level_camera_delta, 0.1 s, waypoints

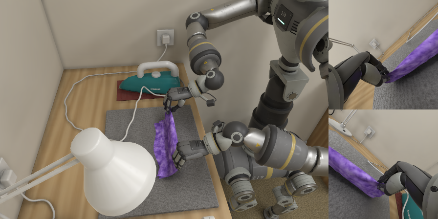R 21 640 671, -40 91 -5, -91 -41 -12, 0, tips 12 30 103, 18 39 104, 3 37 105, -11 38 102, -24 40 92. L 46 650 456, -40 91 -5, 91 40 10, 0, tips 13 -28 104, 18 -39 104, 4 -36 105, -11 -38 102, -23 -40 92. Camera 1633, 1 69 73, 100 -1 0

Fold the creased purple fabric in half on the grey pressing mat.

R511508501500500500500t503521491i498486493m502494497r500500500l500500500 L510507502500500500500t502477490i498514493m500505497r500500500l500499500
